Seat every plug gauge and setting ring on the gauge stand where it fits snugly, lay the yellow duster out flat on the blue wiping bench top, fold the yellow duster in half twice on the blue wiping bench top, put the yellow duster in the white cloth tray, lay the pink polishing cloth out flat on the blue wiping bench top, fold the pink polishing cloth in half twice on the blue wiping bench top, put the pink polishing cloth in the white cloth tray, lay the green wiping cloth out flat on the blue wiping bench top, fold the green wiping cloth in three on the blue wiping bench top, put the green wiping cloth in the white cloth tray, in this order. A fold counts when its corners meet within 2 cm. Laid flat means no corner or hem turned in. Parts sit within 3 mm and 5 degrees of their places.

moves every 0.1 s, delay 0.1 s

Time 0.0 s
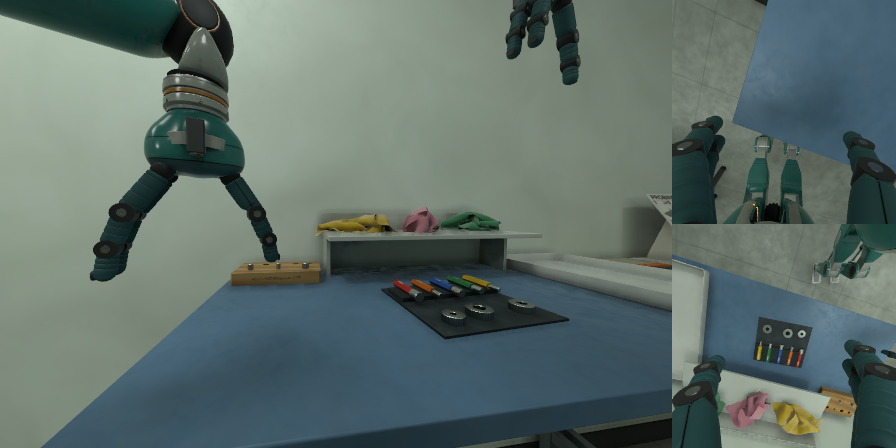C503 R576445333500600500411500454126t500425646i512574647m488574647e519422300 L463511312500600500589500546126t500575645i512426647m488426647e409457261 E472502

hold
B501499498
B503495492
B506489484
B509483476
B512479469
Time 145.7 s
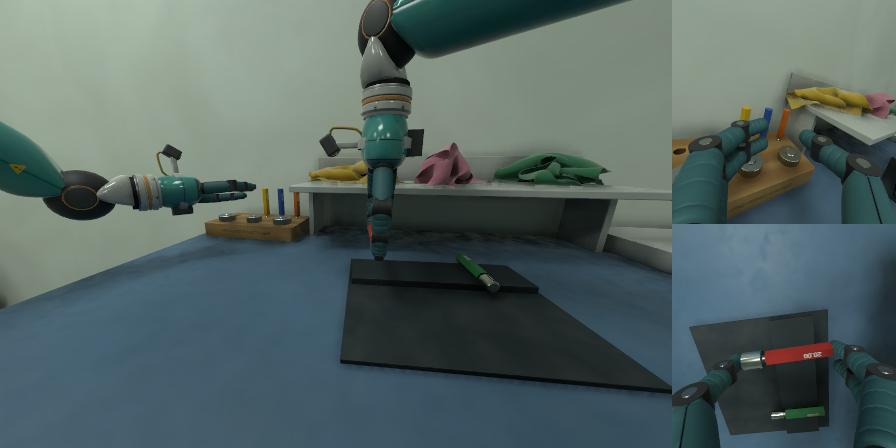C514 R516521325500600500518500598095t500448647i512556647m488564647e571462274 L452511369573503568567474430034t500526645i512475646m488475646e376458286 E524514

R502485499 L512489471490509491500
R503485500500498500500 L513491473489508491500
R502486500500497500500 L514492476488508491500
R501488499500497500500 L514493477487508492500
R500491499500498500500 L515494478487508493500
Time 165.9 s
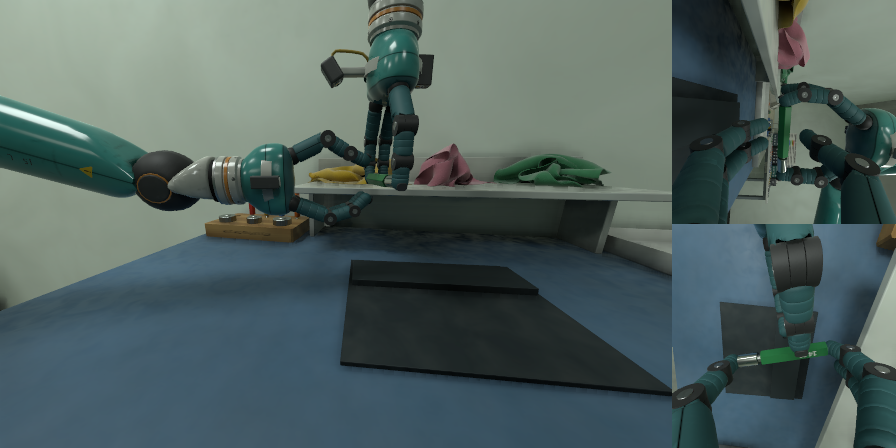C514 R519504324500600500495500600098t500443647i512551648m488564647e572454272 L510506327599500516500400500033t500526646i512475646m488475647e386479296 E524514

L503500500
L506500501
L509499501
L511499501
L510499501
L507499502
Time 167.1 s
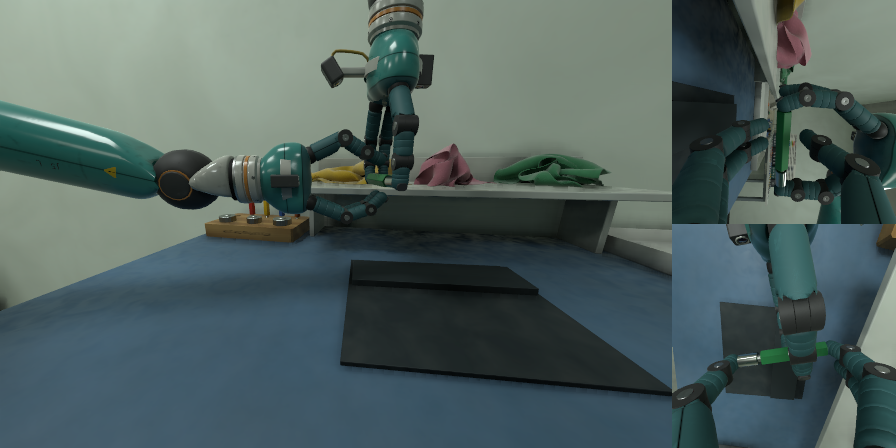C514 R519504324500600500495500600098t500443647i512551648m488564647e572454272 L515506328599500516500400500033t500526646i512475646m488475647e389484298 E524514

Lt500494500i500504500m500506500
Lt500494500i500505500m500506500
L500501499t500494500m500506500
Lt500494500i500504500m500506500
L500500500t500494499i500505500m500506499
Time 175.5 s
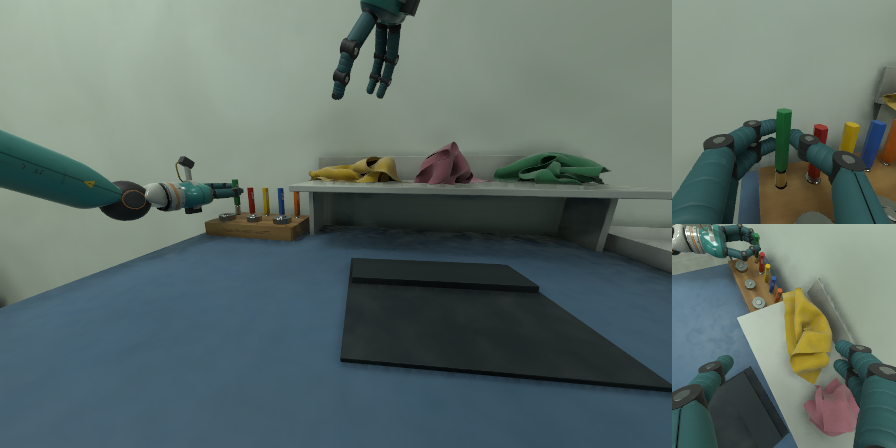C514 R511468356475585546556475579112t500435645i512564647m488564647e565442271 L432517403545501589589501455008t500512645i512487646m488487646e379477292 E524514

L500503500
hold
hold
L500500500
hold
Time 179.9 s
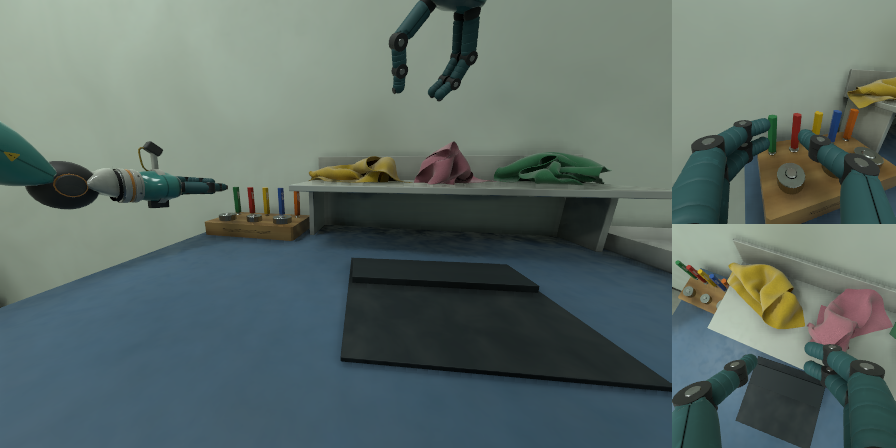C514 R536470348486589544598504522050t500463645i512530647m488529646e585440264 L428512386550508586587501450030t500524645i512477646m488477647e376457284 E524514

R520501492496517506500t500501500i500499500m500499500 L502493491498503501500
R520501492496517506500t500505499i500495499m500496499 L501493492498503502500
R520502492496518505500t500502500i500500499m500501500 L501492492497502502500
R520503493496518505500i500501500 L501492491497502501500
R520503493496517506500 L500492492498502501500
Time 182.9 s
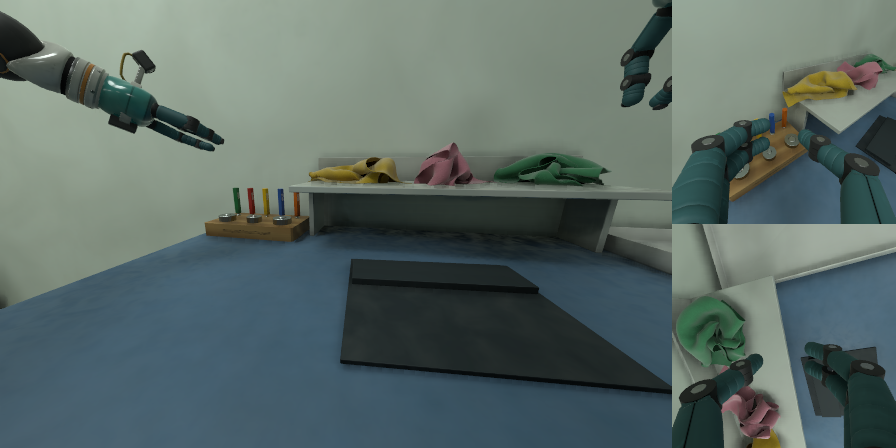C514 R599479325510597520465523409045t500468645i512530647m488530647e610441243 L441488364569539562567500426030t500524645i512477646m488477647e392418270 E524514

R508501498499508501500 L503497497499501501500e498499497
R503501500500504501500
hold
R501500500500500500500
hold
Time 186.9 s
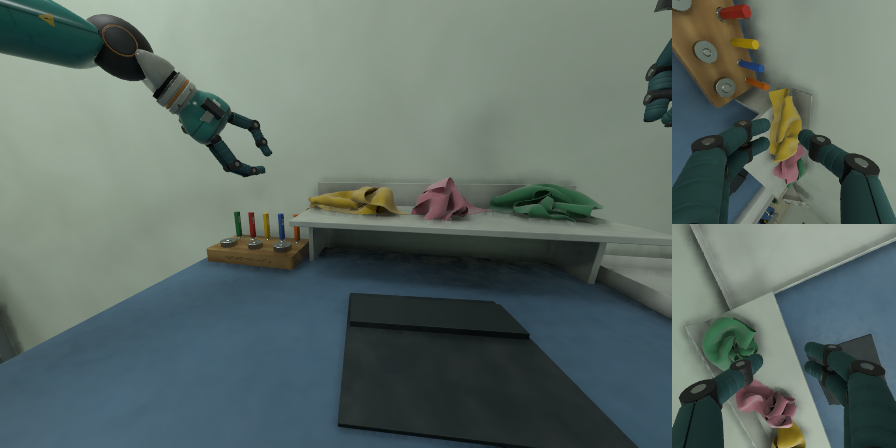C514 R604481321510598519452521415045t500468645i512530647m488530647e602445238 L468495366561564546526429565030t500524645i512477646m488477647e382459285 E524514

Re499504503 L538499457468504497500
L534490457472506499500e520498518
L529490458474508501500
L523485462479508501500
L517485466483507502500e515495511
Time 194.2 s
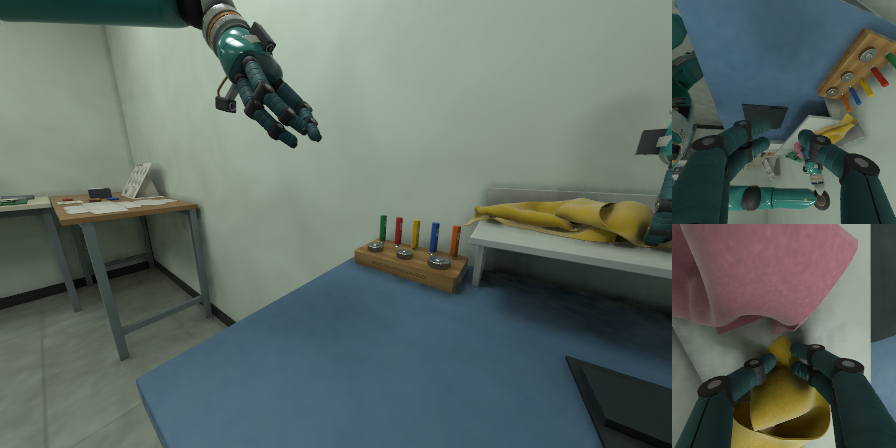C514 R607527320498600498426498433012t500484646i512513647m488514647e594473247 L487494330562576480541491591030t500524645i512477646m488477647e392466299 E524514

Rt500505500i500493499m500494499
Rt500505500i500493499m500494499
Rt500505500i500494500m500494500
Rt500505500i500495500m500495500
Rt500505500i500495500m500495500
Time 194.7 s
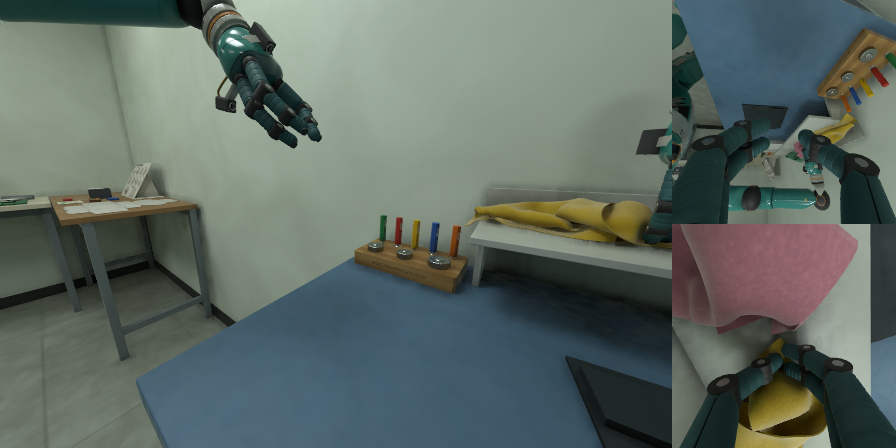C514 R607527320498600498426498433000t500491646i512504647m488505647e594473247 L487494330562576480541491591030t500524645i512477646m488477647e392466299 E524514

Rt500505500m500495500
Rt500506500
Rt500505498i500495498m500496498
R499500501t500502498i500498498m500499498
R499500503t500492498i500508499m500509499
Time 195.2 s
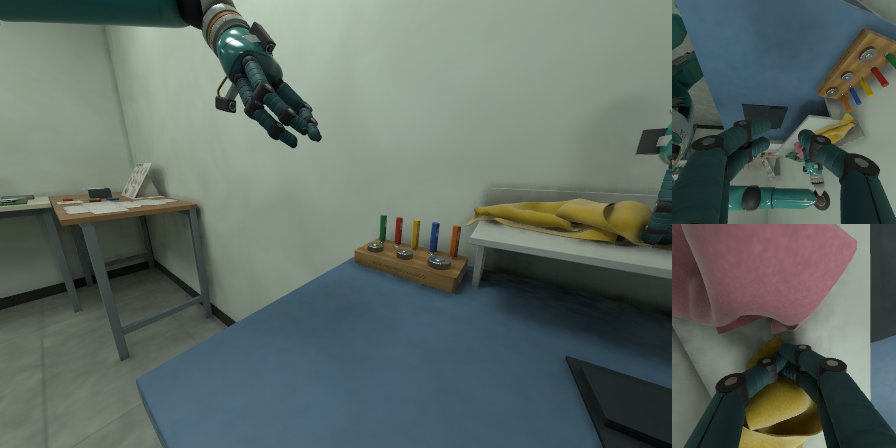C514 R607527320498600498426498433000t500495647i512503648m488503648e594473247 L487494330562576480541491591030t500524645i512477646m488477647e392466299 E524514

R500500504t500482499i500516499m500520500
R500500502t500480500i500521500m500521500
Ri500518500m500516500
hold
hold
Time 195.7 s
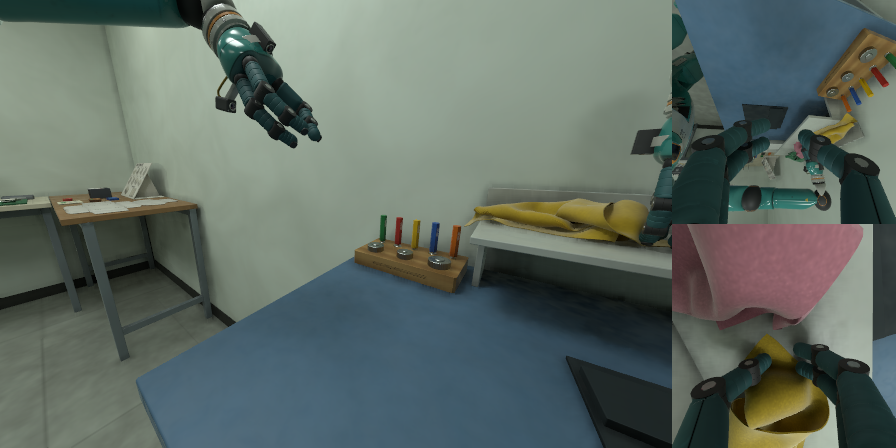C514 R607527321498600498426498433029t500476646i512521647m488522647e592473249 L487494330562576480541491591030t500524645i512477646m488477647e392466299 E524514

Rt500499500
hold
R500501500
hold
R500502500
R500503500
R500504500t500499500
hold
R500504500
R500504500499500501500
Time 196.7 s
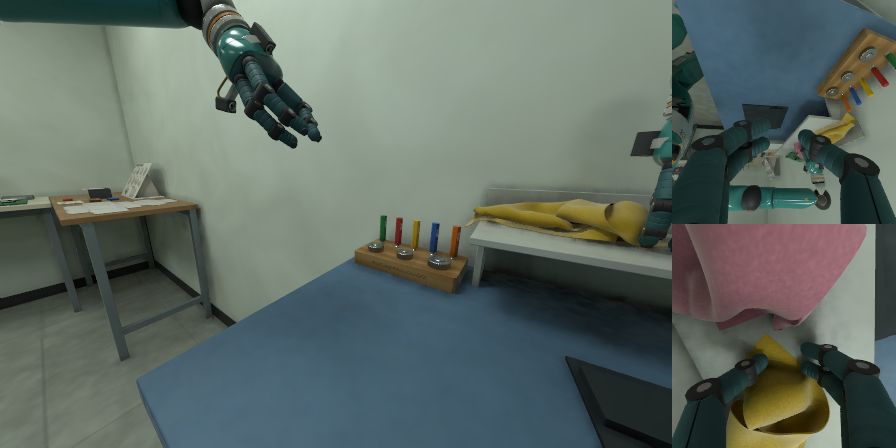C514 R607527321499600499426498433035t500474645i512526647m488526647e592473249 L487494330562576480541491591030t500524645i512477646m488477647e392466299 E524514

R500504500t500498501
hold
hold
Rt500503501i500495500m500495500
hold
R499504499t500504500i500495500m500495500
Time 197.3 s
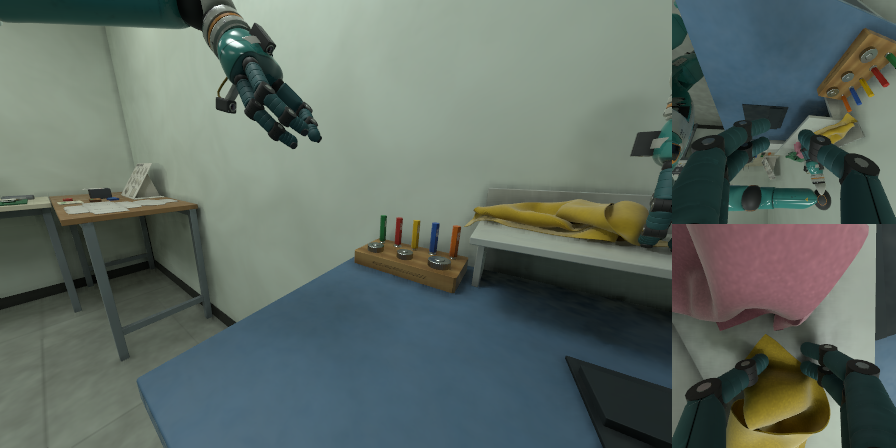C514 R607527321498600499426498433032t500475645i512524647m488524647e592473249 L487494330562576480541491591030t500524645i512477646m488477647e392466299 E524514

Rt500504500i500495500m500495500
Rt500504500i500495500m500495500
Rt500504501i500495500m500495500
Rt500503501i500495500m500495500
Rt500503501i500495500m500495500
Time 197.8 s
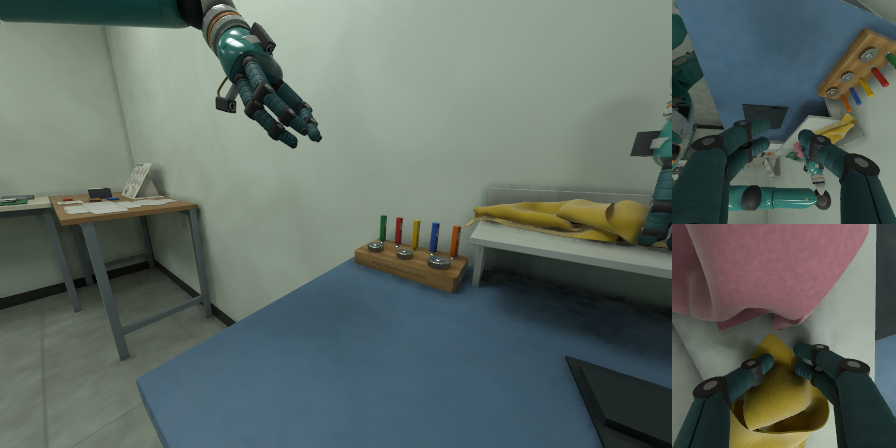C514 R607527321498600499426498433018t500482645i512517647m488517647e592473249 L487494330562576480541491591030t500524645i512477646m488477647e392466299 E524514

Rt500504501i500495500m500495500
Rt500504501i500495500m500495500
Rt500504500i500495500m500495500
Rt500504500i500495500m500495500
Rt500504501i500495500m500494500
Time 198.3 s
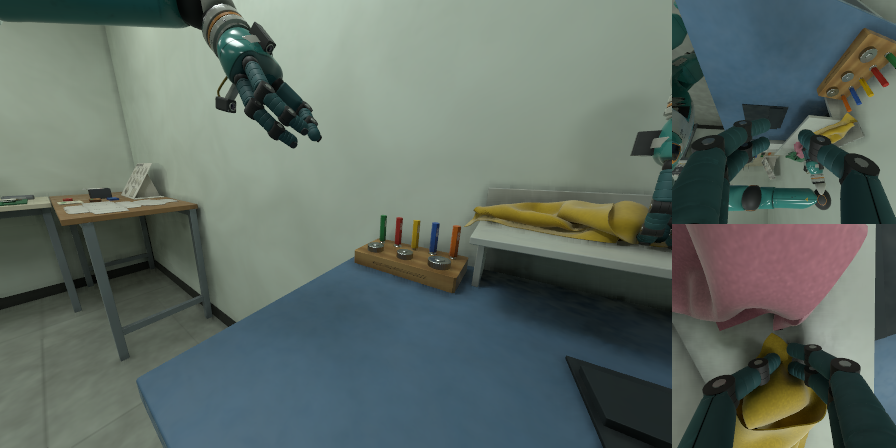C514 R607527321498600499426498433006t500488645i512510647m488511647e592473249 L487494330562576480541491591030t500524645i512477646m488477647e392466299 E524514

Rt500503501i500495500m500494500
Rt500503501i500494500m500494500
Rt500504500i500494499m500494499
Rt500501500i500498499m500497499
Rt500505498i500496498m500493497
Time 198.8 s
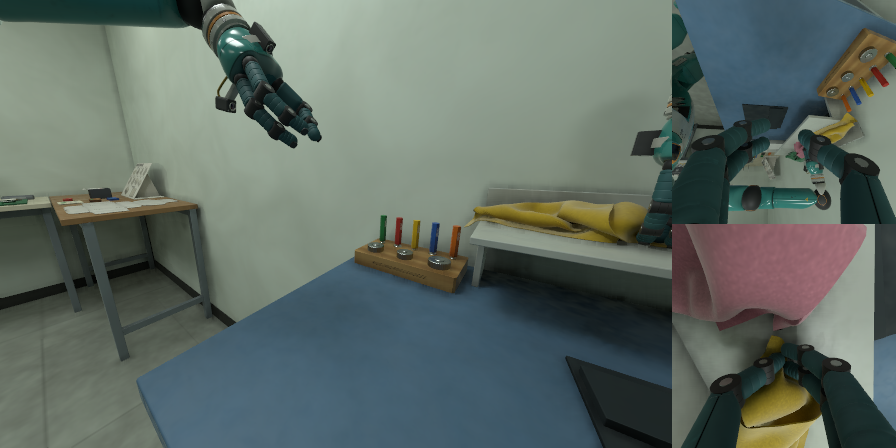C514 R607527321498600499426498433000t500493646i512503647m488506648e592473249 L487494330562576480541491591030t500524645i512477646m488477647e392466299 E524514

Rt500509496i500493497m500490496
Rt500516492i500488494m500485493
Rt500521488i500485492m500480490
R500502499i500487493
R500500499
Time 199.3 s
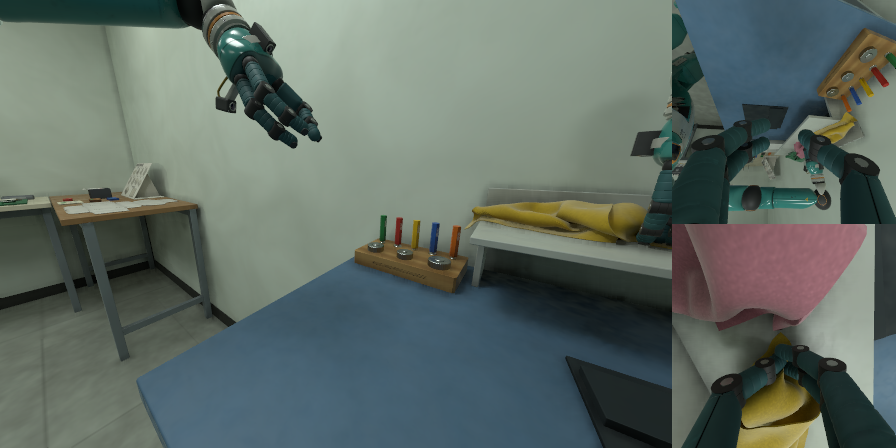C514 R607527321498600499426498433000t500494645i512498644m488505648e592473249 L487494330562576480541491591030t500524645i512477646m488477647e392466299 E524514

R500497500
R499493500
R498489500501500499500
R497487499502499498500
R497485499502499498500
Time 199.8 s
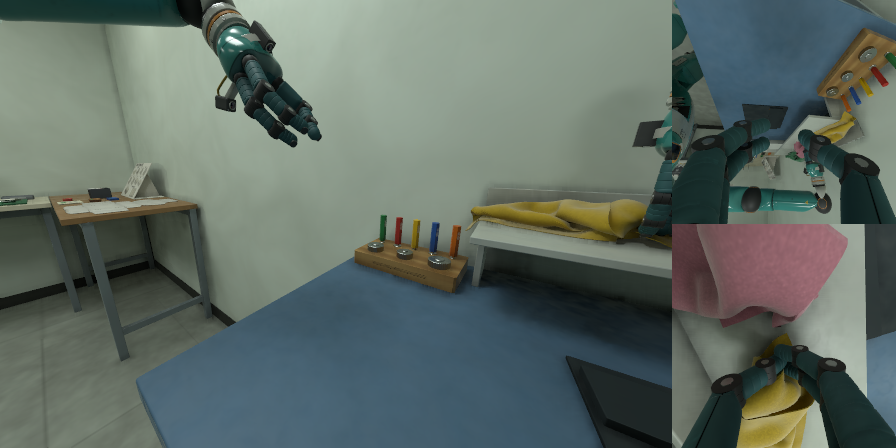C514 R606523321499600500426499433000t500494645i512498644m488505648e594471247 L487493330562576480541491591030t500524645i512477646m488477647e392466299 E524514

R496485500502499498500
R496485500502499498500
R496487500501498498500
R497488500501498499500
R498491500501499499500
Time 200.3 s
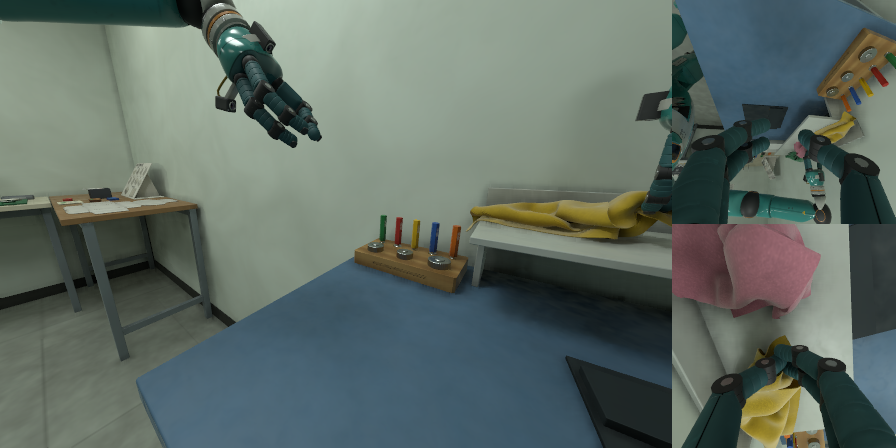C514 R604515321503600503428504431000t500495645i512498644m488505648e596466245 L487494330562576480541491591030t500524645i512477646m488477647e392466299 E524514

R499495500
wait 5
R500501500
hold
hold
hold
R499498499501500499500
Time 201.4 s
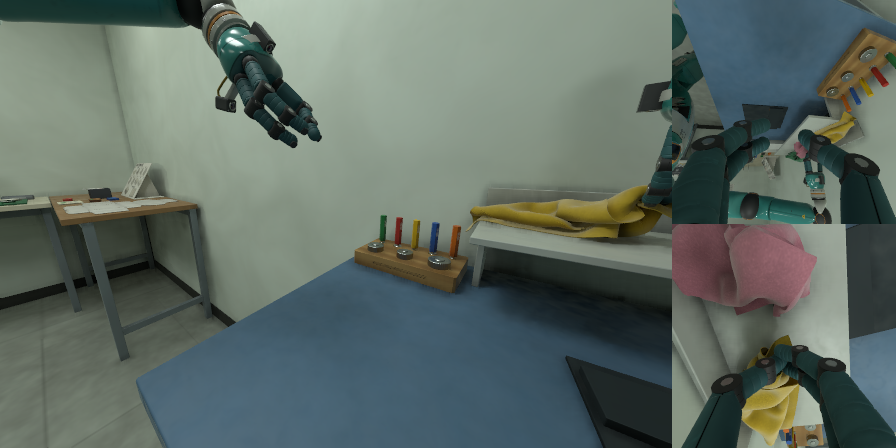C514 R604514321503600503428505431000t500495645i512498644m488505648e596466245 L487494330562576480541491591030t500524645i512477646m488477647e392466299 E524514

R499494498
R498488498502499498500
R497482498503498497500
R495477498504497496500
R495474498505497496500
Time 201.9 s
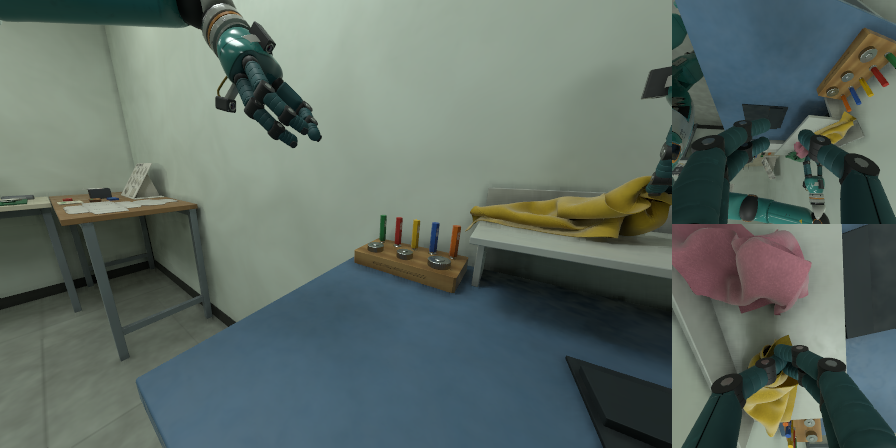C514 R603508320507599507430510429000t500495645i512498644m488505648e599462241 L487494330562576480541491591030t500524645i512477646m488477647e392466299 E524514

R494473497505497496500
R492473495505496496500
R492474494504496497500
R493473494504497497500
R491472494505496498500
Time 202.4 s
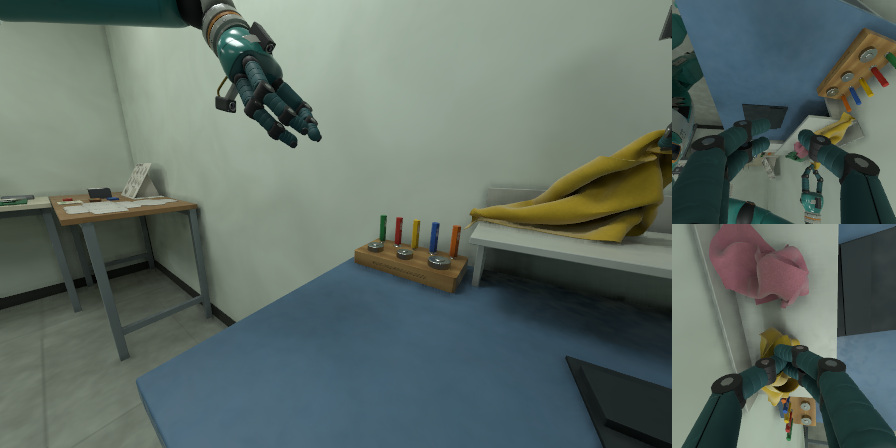C514 R600495318513598516435521427000t500495645i512498644m488505648e601456237 L487494330562576480541491591030t500524645i512477646m488477647e392466299 E524514

R489472493505496498500
R488472493505496498500
R487472494505496498500
R487472494505495499500
R487472493505495499500
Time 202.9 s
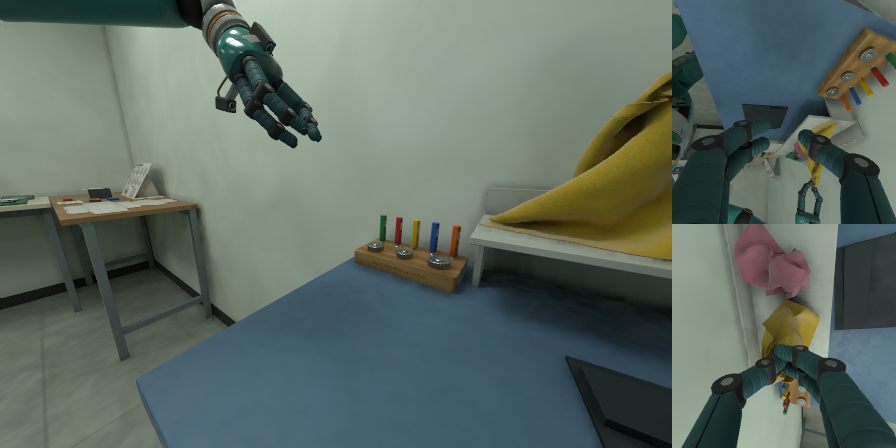C514 R594480315516595527442531425000t500495645i512498644m488505648e603449232 L487494330562576480541491591030t500524645i512477646m488477647e392466299 E524514

R487472492505496499500
R486471492504496499500
R484475491504495500500
R481479491504495500500
R480482490503495500500
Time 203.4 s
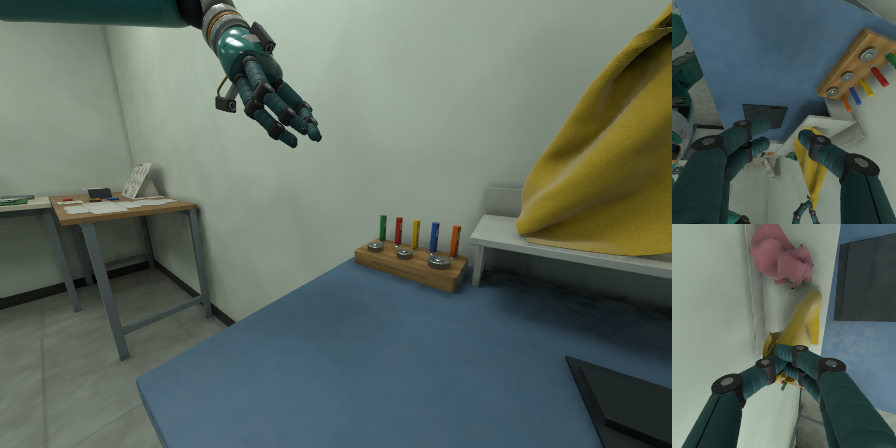C514 R585464311514592537450539423000t500495645i512498644m488505648e603442227 L487494330562576480541491591030t500524645i512477646m488477647e392466299 E524514

R479484489502496501500
R478485489502496501500
R477487491502496501500
R476489491501496502500
R474490490501496502500
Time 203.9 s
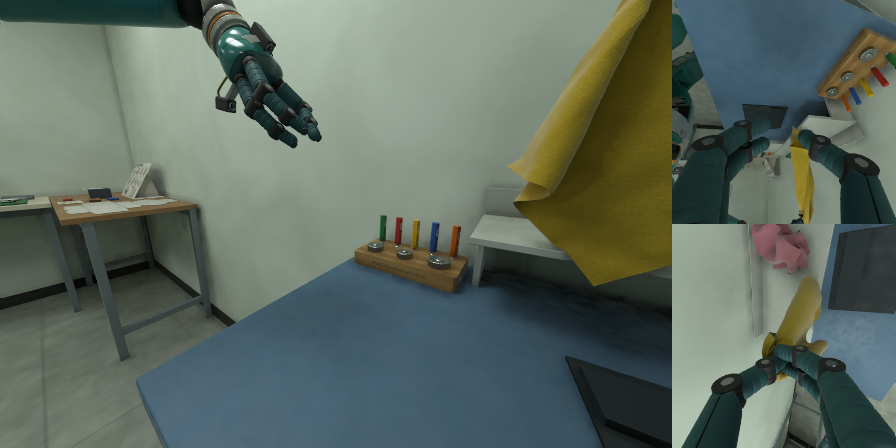C514 R574455305510590542455542421000t500495645i512498644m488505648e602439225 L487494330562576480541491591030t500524645i512477646m488477647e392466299 E524514

R474492491501496501500
R474494491501496502500
R475494491501496502500
R476493491500496502500
R479493492500496502500
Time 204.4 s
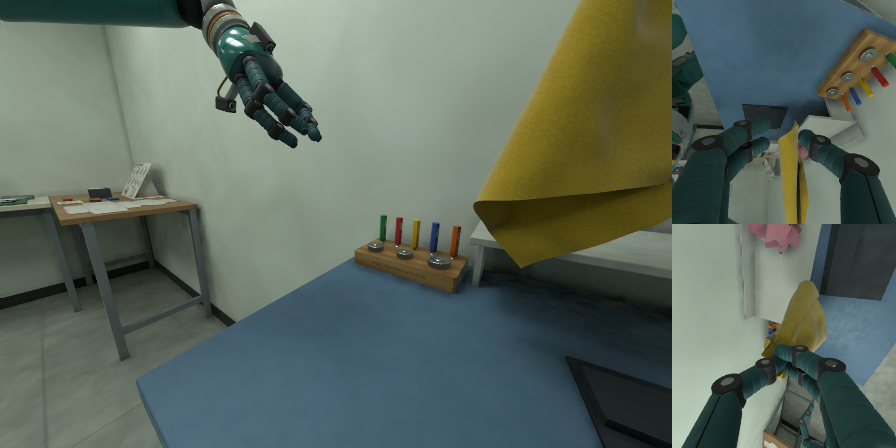C514 R561452301505590544459542419000t500495645i512498644m488505648e600437226 L487494330562576480541491591030t500524645i512477646m488477647e392466299 E524514

R483494494501497501500
R488496495501498501500
R492497497
R496499499
hold
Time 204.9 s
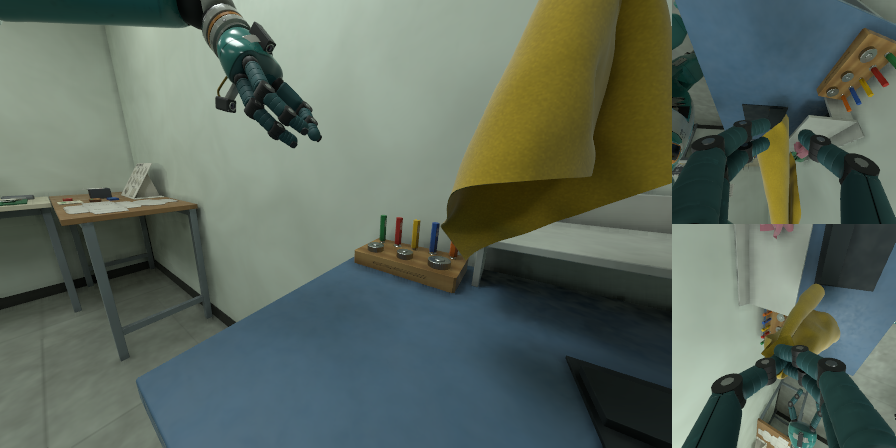C514 R552449298501589545462542418000t500495644i512498644m488505648e598435227 L487494330562576480541491591030t500524645i512477646m488477647e392466299 E524514

R500500500
hold
hold
hold
hold
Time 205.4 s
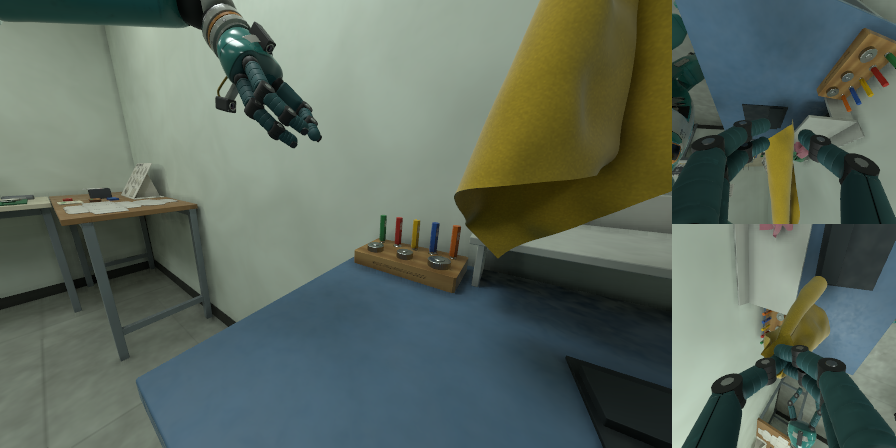C514 R552449297501589545462542418000t500495644i512498644m488505648e598435227 L487494330562576480541491591030t500524645i512477646m488477647e392466299 E524514

hold
B500501499
B499504497
B499509493
B498515489
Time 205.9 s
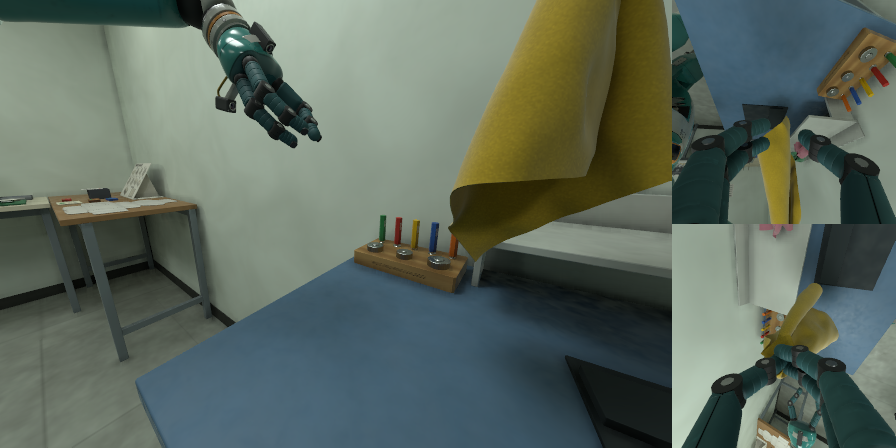C514 R552449297501589545462542418000t500495644i512498644m488505648e597435227 L487494330562576480541491591030t500524645i512477646m488477647e391466299 E524514

B497521485
B497526481
B496530478
B496533476
B496535475
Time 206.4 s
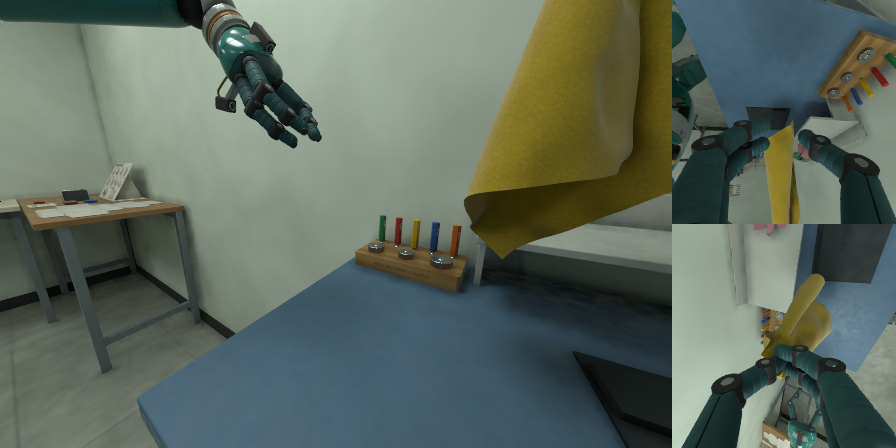C514 R553440296502589545461542418000t500495644i512498644m488505648e597426224 L488485330561576479543491590030t500524645i512477646m488477647e392457301 E524514

B496536473
B496536473
B496535474
B496532476
B496529478
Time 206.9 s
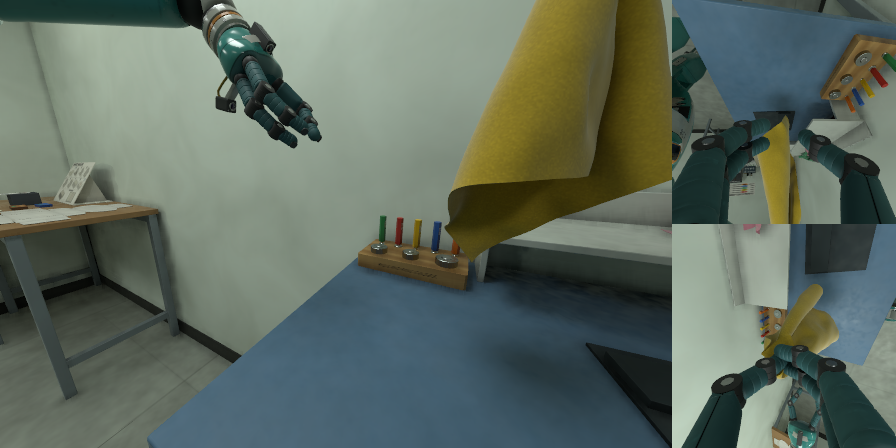C514 R553442298501589545463542417000t500495644i512498644m488505648e600428227 L488487330562576480540491591030t500524645i512477646m488477647e393459299 E524514

B497526481
B497522484
B498516488
B499510492
hold
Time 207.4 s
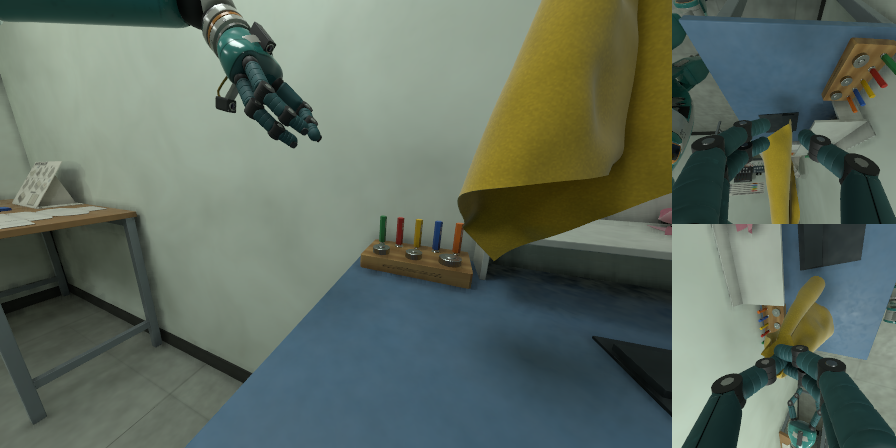C514 R554443300501589545463542417000t500495644i512498644m488505648e601429229 L488488332562576481540491591030t500524645i512477646m488477647e394461300 E524514

hold
hold
hold
hold
hold
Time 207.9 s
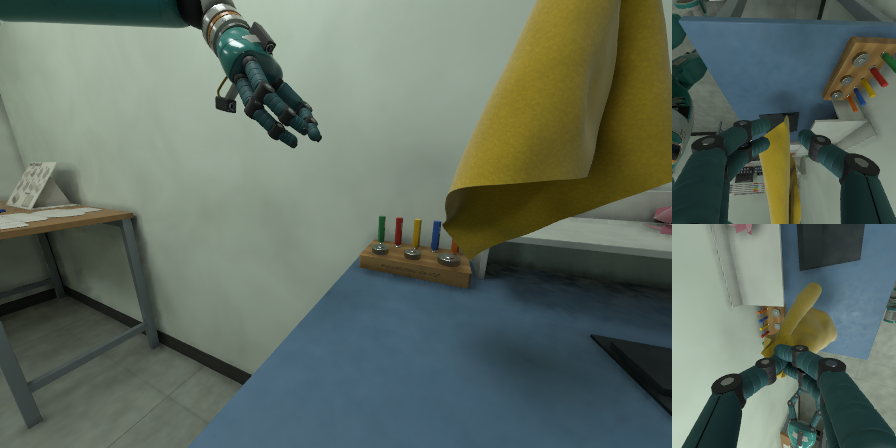C514 R554443300500589545463542417000t500495644i512498644m488505648e601429230 L489488332562576481539491591030t500524645i512477646m488477647e394461299 E524514

hold
E491496
E467483
E436466
E413453
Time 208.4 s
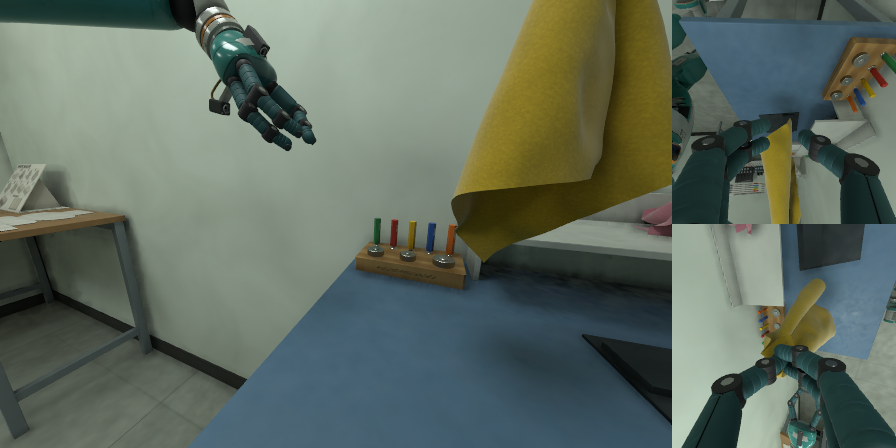C513 R553444301500589545465542416000t500495644i512498644m488505648e601430232 L487489331562576482538491592030t500524645i512477646m488477647e393461297 E520512

E408451
E426461
hold
hold
hold
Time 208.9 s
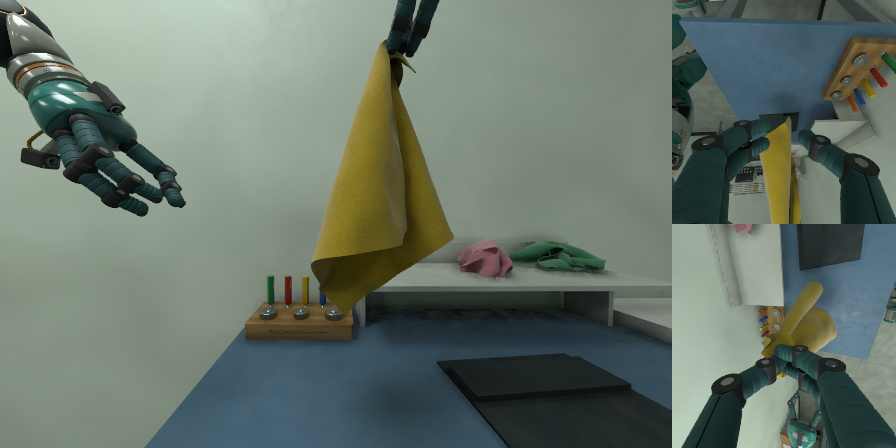C501 R521451314482589542499542409000t500495644i512498644m488505648e592437268 L448496317564576507500491600030t500524645i512477646m488477647e374469250 E498500

hold
hold
hold
hold
hold
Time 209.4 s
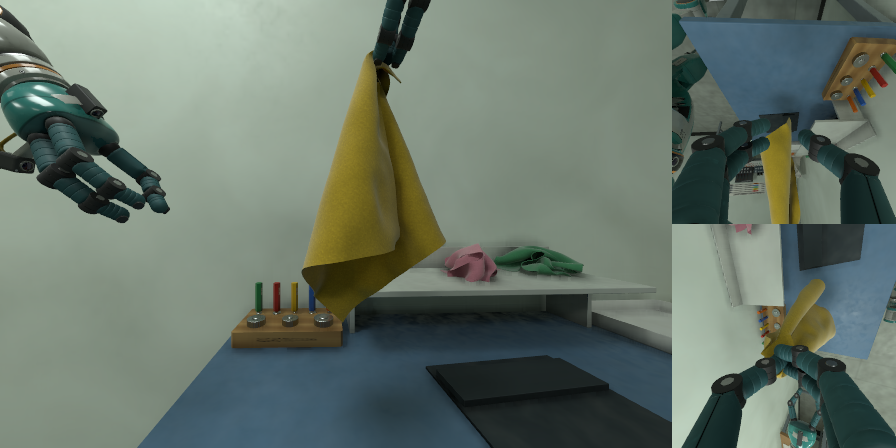C500 R515450319481589541503542409000t500495644i512498644m488505648e588436276 L442494319564576510495491599030t500524645i512477646m488477647e371467248 E497500

hold
hold
hold
hold
hold
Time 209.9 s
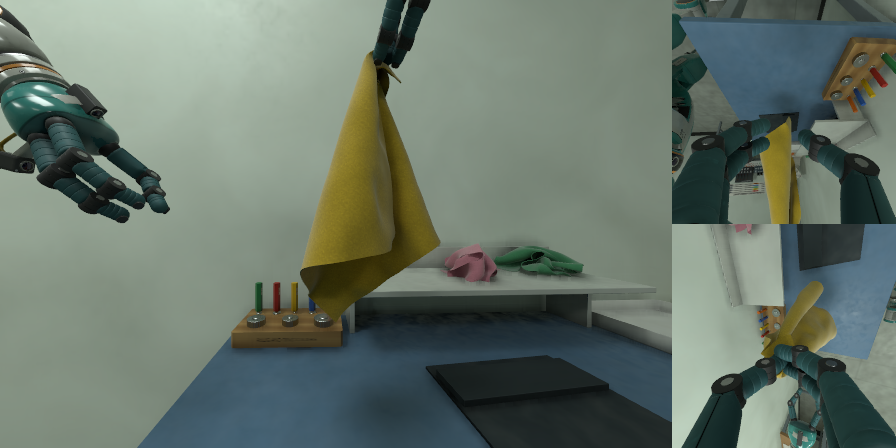C500 R515450319481589541503542409000t500495644i512498644m488505648e588436276 L442495319564576510495491599030t500524645i512477646m488477647e371467248 E497500

hold
hold
hold
hold
hold
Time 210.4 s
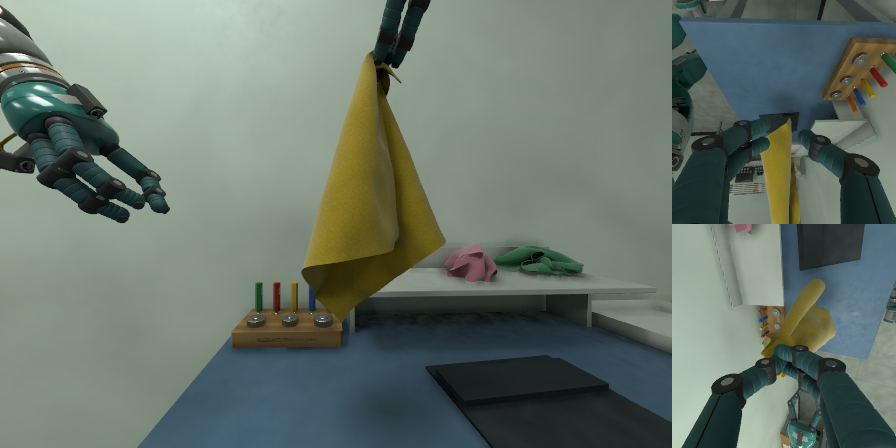C500 R515450319481589541503542409000t500495644i512498644m488505648e588436276 L442495319564576510495491599030t500524645i512477646m488477647e371467248 E497500

hold
hold
hold
hold
hold
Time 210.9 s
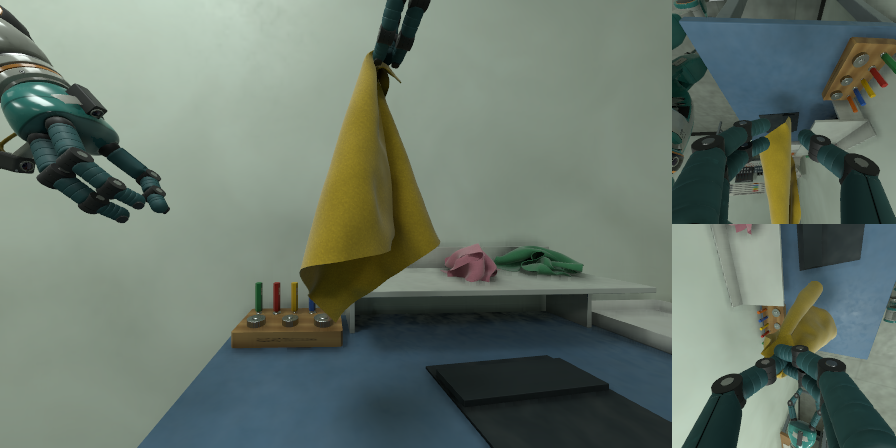C500 R515450319481589541503542409000t500495644i512498644m488505648e588436276 L442495319564576510495491599030t500524645i512477646m488477647e371467248 E497500

hold
hold
hold
hold
hold
